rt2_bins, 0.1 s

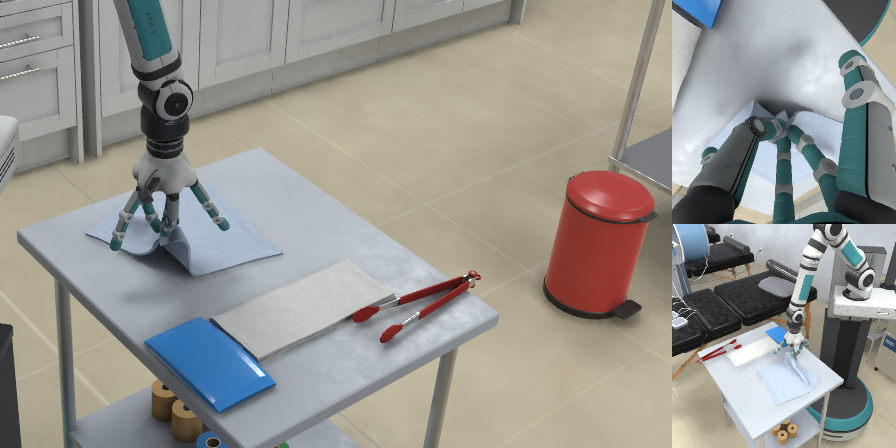R 290 -304 93, 0 0 -100, 88 48 0, 3, tips 0 -9 147, 93 -30 143, 8 6 148, -5 7 146, -97 -31 142. Camera -1278 -594 1179, 83 0 -55, 6 -99 9

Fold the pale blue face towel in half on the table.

0 135 117 129 128 128 113 223 128 128 128 128 128 128 128 128 128 128 128 128 128 128 128
